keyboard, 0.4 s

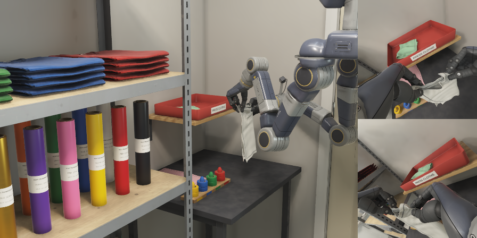R 310 404 1947, -59 20 -78, -80 0 60, 0, tips 14 37 125, 24 48 125, 5 50 127, -10 43 56, -22 42 51. L 254 386 1864, 15 97 19, 79 0 -62, 0, tips 15 -39 125, 24 -50 126, 7 -51 126, -10 -43 56, -22 -42 51. Base. Camera 1490, 0 22 97, 100 2 0

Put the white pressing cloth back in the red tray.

R> f6 s1 k1 j1 L> a2 r2 k4 q1 j3
